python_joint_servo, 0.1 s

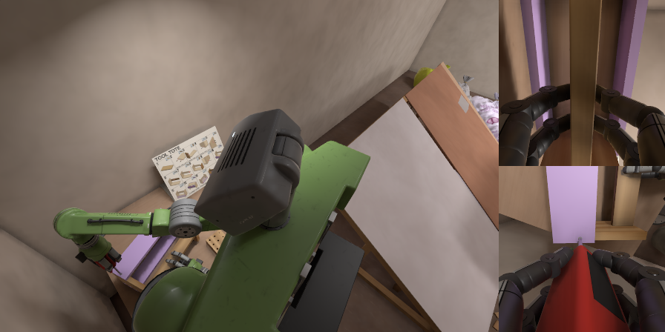R joints -42 48 30 26 51 -131 -101, 513 219 299, -4 4 -100, -98 -20 3, 18, tips 22 -15 144, 18 18 146, -18 15 145, -18 -17 145. L joints -61 -21 32 39 -76 -90 -22, 434 51 85, 98 18 0, 0 0 100, 11, tips 19 13 145, 18 -13 145, -18 -13 146, -18 13 146. Torso joints 836. Base. Camera -54 210 1158, 36 -57 -74, -82 -56 3
right.servo_j([-0.741, 0.836, 0.525, 0.455, 0.891, -2.285, -1.760])
right.gripper.move(0.018)
right.move_thumb(0.022, -0.015, 0.144)
right.move_index(0.018, 0.018, 0.146)
right.move_middle(-0.018, 0.015, 0.145)
right.move_ring(-0.018, -0.017, 0.145)
left.servo_j([-1.056, -0.367, 0.567, 0.675, -1.327, -1.567, -0.387])
left.gripper.move(0.011)
left.move_thumb(0.019, 0.013, 0.145)
left.move_index(0.018, -0.013, 0.145)
left.move_middle(-0.018, -0.013, 0.146)
left.move_ring(-0.018, 0.013, 0.146)
torso.move(0.836)
base.move(0.000, 0.000, 0.000)

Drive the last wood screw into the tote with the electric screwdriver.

right.servo_j([-0.741, 0.825, 0.495, 0.466, 0.860, -2.249, -1.762])
right.gripper.move(0.002)
right.move_thumb(0.018, 0.017, 0.125)
right.move_index(0.018, -0.032, 0.110)
right.move_middle(-0.018, -0.030, 0.111)
right.move_ring(-0.018, 0.030, 0.110)
left.servo_j([-1.053, -0.369, 0.569, 0.678, -1.330, -1.563, -0.389])
left.gripper.move(0.000)
left.move_thumb(0.018, -0.021, 0.124)
left.move_index(0.017, 0.033, 0.109)
left.move_middle(-0.019, 0.035, 0.106)
left.move_ring(-0.019, -0.034, 0.109)
torso.move(0.835)
